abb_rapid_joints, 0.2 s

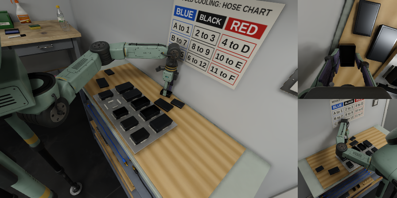R joints -38 100 87 81 -100 -95 23, 809 -32 889, 0 -1 -100, -92 -39 0, 42. Torso joints 613. Base. Camera 280 -469 1392, 51 57 -65, 78 -62 7
MoveAbsJ [-38.3,100.2,86.5,81.4,-99.7,-94.6,23.0], vmax, fine, tool0;
g_MoveTo 41.8;
Set_torso [613.3];
Set_base [0.0,0.0,0.0];

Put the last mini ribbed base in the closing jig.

MoveAbsJ [-38.2,101.8,84.9,80.8,-100.5,-96.5,22.6], vmax, fine, tool0;
g_MoveTo 33.2;
Set_base [-0.2,0.2,0.0];
